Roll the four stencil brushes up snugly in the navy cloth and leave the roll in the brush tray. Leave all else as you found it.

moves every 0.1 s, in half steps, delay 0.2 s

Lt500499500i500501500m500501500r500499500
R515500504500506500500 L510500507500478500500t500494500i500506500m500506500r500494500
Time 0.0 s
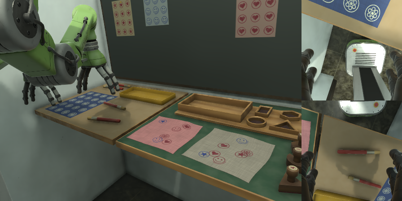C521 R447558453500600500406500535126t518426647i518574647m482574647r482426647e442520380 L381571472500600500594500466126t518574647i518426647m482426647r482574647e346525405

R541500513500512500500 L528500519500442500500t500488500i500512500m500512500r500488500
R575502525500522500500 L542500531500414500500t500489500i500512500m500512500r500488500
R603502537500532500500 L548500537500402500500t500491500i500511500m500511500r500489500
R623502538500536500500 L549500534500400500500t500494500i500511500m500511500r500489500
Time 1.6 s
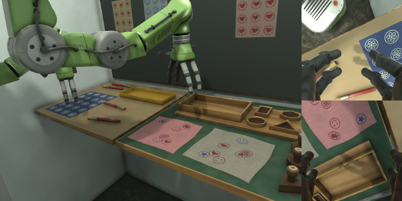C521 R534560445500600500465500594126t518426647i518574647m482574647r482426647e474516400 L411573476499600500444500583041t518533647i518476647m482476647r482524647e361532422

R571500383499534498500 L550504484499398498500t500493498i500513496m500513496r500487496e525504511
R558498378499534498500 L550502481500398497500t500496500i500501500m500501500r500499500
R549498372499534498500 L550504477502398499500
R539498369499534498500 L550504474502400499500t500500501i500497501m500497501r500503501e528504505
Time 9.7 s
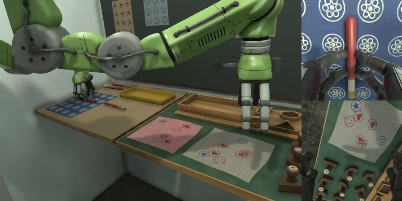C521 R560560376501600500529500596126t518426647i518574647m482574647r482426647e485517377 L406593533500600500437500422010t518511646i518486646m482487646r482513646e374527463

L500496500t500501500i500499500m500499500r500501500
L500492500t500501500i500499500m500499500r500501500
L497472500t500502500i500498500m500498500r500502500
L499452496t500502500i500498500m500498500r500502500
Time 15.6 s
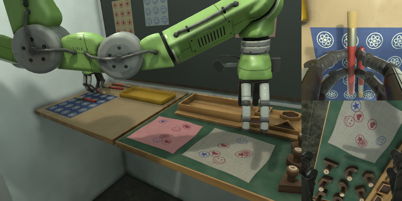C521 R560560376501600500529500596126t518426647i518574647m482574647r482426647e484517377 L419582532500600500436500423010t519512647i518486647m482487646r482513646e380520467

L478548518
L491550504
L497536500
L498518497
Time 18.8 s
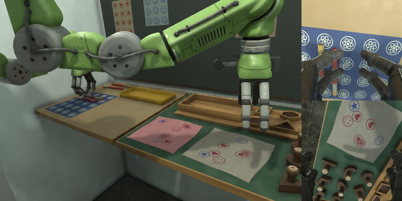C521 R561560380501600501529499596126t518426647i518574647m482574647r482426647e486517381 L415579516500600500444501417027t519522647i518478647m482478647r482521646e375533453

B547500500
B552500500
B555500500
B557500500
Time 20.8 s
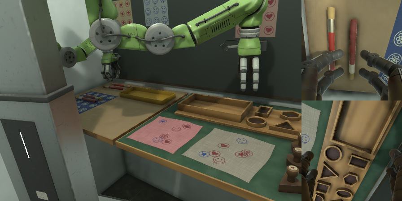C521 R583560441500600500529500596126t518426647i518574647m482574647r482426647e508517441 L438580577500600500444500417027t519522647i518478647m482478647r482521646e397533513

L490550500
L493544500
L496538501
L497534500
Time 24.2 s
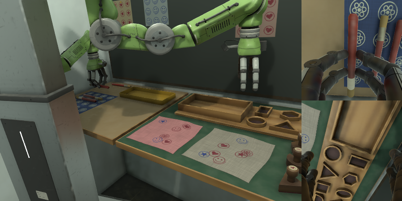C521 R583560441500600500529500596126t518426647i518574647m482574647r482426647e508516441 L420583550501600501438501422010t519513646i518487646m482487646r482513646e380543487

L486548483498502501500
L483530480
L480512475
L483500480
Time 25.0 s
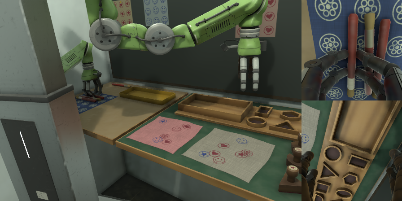C521 R583560441500600500529500596126t518426647i518574647m482574647r482426647e508517441 L415593543500600500437500422010t519513646i518487646m482487646r482513646e376546479

hold
Lt500492497i500512495m500510496r500490496
Lt500498499i500504499m500503499r500497499
L500498500t500501500i500499500m500499500r500501500
L501494502t500501500i500499500m500499500r500501500
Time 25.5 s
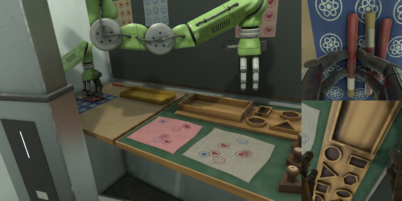C521 R583560441500600500529500596126t518426647i518574647m482574647r482426647e508517441 L415593543500600500437500422011t519514647i518487646m482487646r482513646e376546479

L498474501t500502500i500498500m500498500r500502500
L498450501t500502500i500498500m500498500r500502500
L506434508502498499500t500506500i500494500m500494500r500506500
L516434523503498498500i500494500
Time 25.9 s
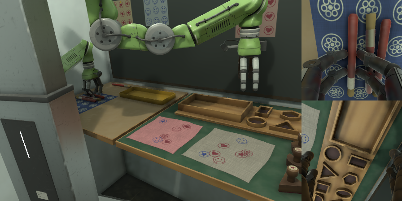C521 R583560441500600500529500596126t518426647i518574647m482574647r482426647e508517441 L416590544500600500437500422015t519516647i518485647m482485646r482515646e376545480

L536454548508498494500t500504500i500495500e527478542
L552480569512498489500m500498500r500502500e532488548
L560496580513498488500
L561500582515498487500
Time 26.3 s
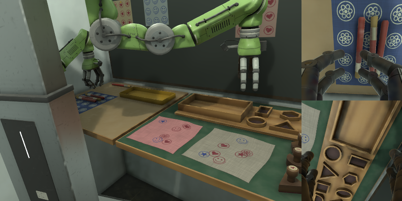C521 R583560441500600500529500596126t518426647i518574647m482574647r482426647e508516441 L421578551503600504438505422026t519521647i518479647m482479646r482521646e381541488

L562498581516498488500
L562498581516498488500
L561498579516498488500
L557500577517498486500
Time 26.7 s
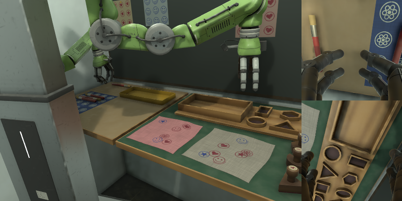C521 R583560441500600500529500596126t518426647i518574647m482574647r482426647e508517441 L435579568510599513440517422027t519522647i518478647m482479646r482521646e389541500

L548500564513500488500
L534500547510500490500
L517498524
hold
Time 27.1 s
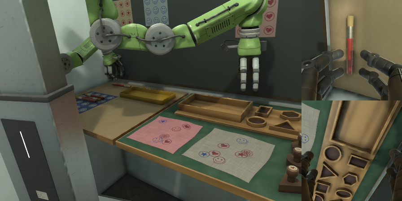C521 R584560441500600500529500596126t518426647i518574647m482574647r482426647e508517441 L446578583517596522442528423027t519522647i518478647m482479646r482521646e394538507

hold
hold
L497524500
L496546501
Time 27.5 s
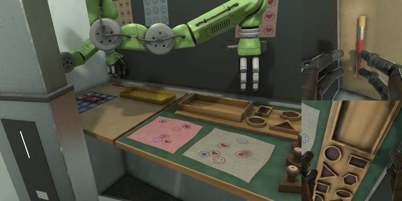C521 R583560441500600500529500596126t518426647i518574647m482574647r482426647e508517441 L448578585518595524443530424027t519522647i518478647m482479646r482521646e395538508

L496552501
L496544501
L496538498
L496532498
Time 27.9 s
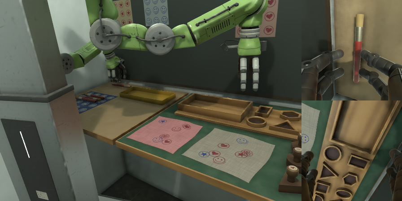C521 R583560441500600500529500596126t518426647i518574647m482574647r482426647e508517441 L447587585518595524443530424027t519522647i518478647m482479646r482521646e394540507

L496518498
hold
Lt500501500m500499500
hold
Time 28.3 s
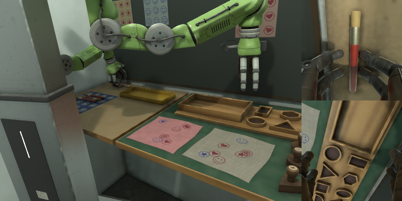C521 R583560441500600500529500596126t518426647i518574647m482574647r482426647e508517441 L447592585519595524443530424027t519521646i518478647m482479646r482521646e393541506

L497502500498500501500t500498500i500503500m500502500r500498500
L495504496488500511500t500496501i500505500m500504501r500496501
L493506493475500520500i500505500
L494508492467500526500t500497501i500505500m500505500r500496501
L493508490466500524500t500496501i500505500m500506500r500496501
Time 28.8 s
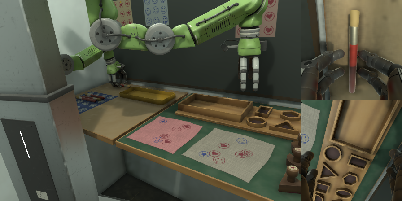C521 R583560441500600500529500596126t518426647i518574647m482574647r482426647e508517441 L446593584514597519442523422019t519516646i518481647m482480647r482518646e396538510

L494506492477500516500t500496501i500505500m500506500r500496501
Lt500502501i500501500m500501500r500499501
Lt500496498i500508497m500507497r500494497
L494504495t500492495i500514494m500513494r500488494
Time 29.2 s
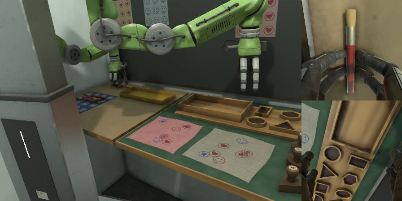C521 R584560441500600500529500596126t518426647i518574647m482574647r482426647e508517441 L446593583500600500440500420013t519512647i518484647m482484647r482513647e402531519

L495500496t500488494i500518492m500518492r500484492
L497492500i500517493
L499466498m500516494
L495442493t500490496
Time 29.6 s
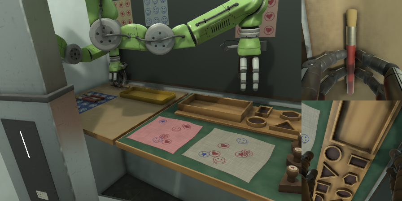C521 R583560441500600500529500596126t518426647i518574647m482574647r482426647e508517441 L445594583500600500440500420010t519511646i518485646m482485646r482511646e402531519

L475442469
L454456439500502500500
L436476418
L429490408498502501500
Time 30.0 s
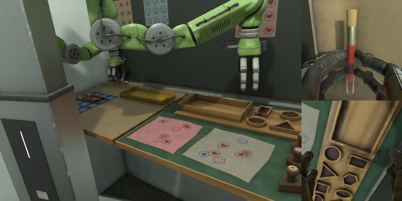C521 R584560441500600500529500596126t518426647i518574647m482574647r482426647e508517441 L442584579500600500440500420010t519511646i518485646m482485646r482511646e398534513

L426500403498504501500
L429504408
L441518424
L455534444
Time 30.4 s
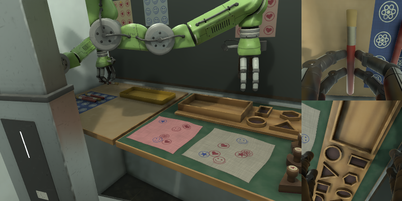C521 R583560441500600500529500596126t518426647i518574647m482574647r482426647e508516441 L428582560501600501438501422010t519511646i518485646m482485646r482511646e386541495

L472552464
L483554480498502501500
L484538482
L480516475
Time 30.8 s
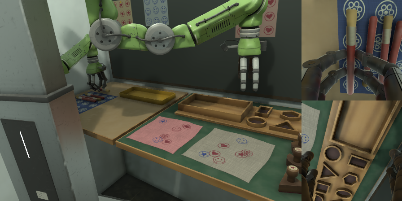C521 R583560441500600500529500596126t518426647i518574647m482574647r482426647e508517441 L421590550500600500438500422010t519511646i518485646m482485646r482511646e380545486

L483502480
hold
hold
L498500501
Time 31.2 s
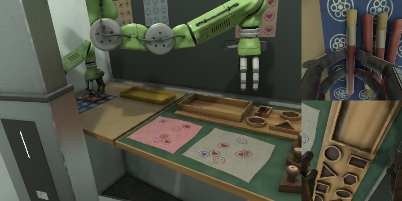C521 R583560441500600500529500596126t518426647i518574647m482574647r482426647e508517441 L418593546500600500437500422010t519511646i518485646m482485646r482511646e377546482

hold
hold
Lt500494498i500510497m500510497r500491497
L499498498t500499500i500502500m500502500r500498500
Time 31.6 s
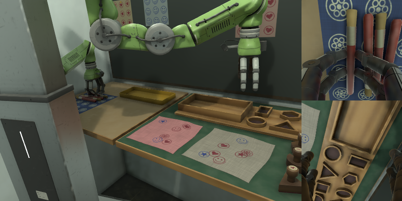C521 R584560441500600500529500596126t518426647i518574647m482574647r482426647e508517441 L418593546500600500437500422010t519511646i518485646m482485646r482511646e378546482

L500498500t500501500i500499500m500499500r500501500
L500494503t500501500i500499500m500499500r500501500
L498476501t500502499i500498499m500498499r500502499
L498458501t500503499i500498499m500498499r500502499
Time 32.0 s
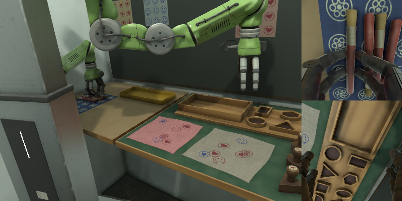C521 R583560441500600500529500596126t518426647i518574647m482574647r482426647e508517441 L418593546500600500437500422013t519513646i518483647m482484647r482513646e378546483

L510450510t500506500i500495500m500495500r500506500
L520454525t500506501i500496500m500496500r500506501
L526470533i500498500m500498500r500505501
L525488531
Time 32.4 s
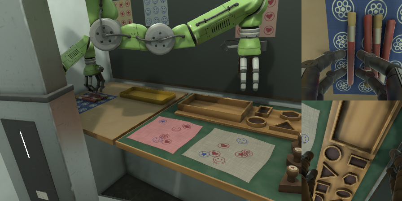C521 R583560441500600500529500596126t518426647i518574647m482574647r482426647e508517441 L420585548500600500437500422021t519517646i518480646m482480646r482517646e380543487

L516498518t500501500r500502500
hold
L497498500
hold
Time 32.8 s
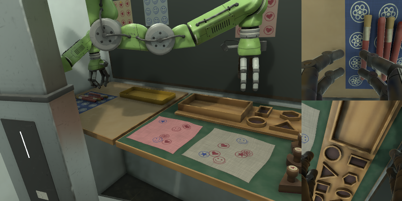C521 R584560441500600500529500596126t518426647i518574647m482574647r482426647e508517441 L424582554500600499437499422025t519520646i518479646m482479646r482520646e384541492

L497502500
L503520505
L507538510
L505544507
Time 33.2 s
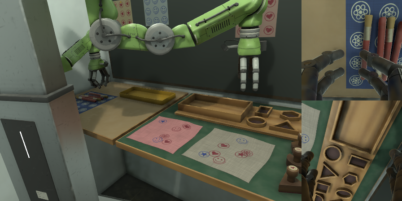C521 R583560441500600500529500596126t518426647i518574647m482574647r482426647e508517441 L424583554500600500437500422025t519521646i518479646m482479646r482521646e384542492

L497540500
L489528488
L482514481
L480508480
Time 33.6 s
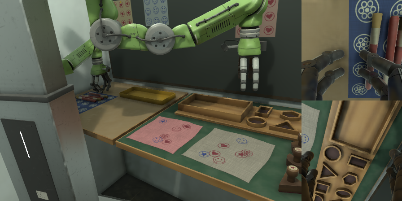C521 R584560441500600500529500596126t518426647i518574647m482574647r482426647e508517441 L425592555500600499437499422025t519521646i518479646m482479646r482521646e383544491

L483508480
L491504487
hold
L497502500
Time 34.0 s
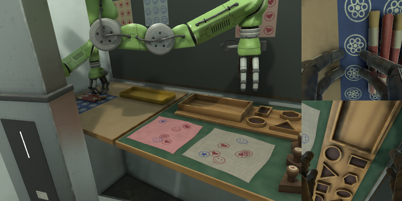C521 R583560441500600500529500596126t518426647i518574647m482574647r482426647e508517441 L422593551500600500437500422025t519521646i518479646m482479646r482521646e381545487

hold
Lt500499500i500501500m500501500r500500501
L496500498t500496500i500504500m500504500r500496500
L494502495
